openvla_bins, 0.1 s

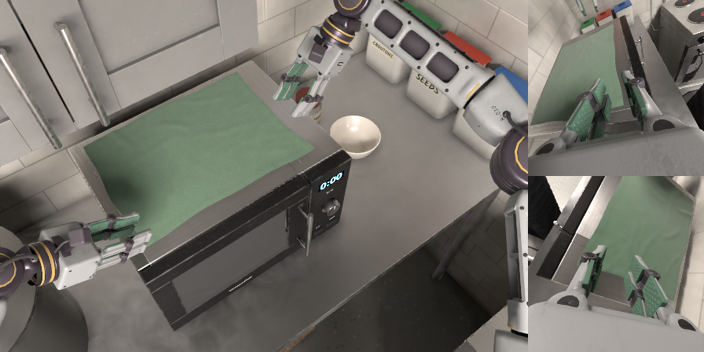R 61 -155 959, -48 72 51, -66 -67 33, 42. L -228 101 813, 64 -18 75, 63 67 -38, 30. Camera 1081, -3 -58 -81

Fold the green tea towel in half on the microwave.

122 126 134 123 132 137 85 125 126 131 127 129 113 68
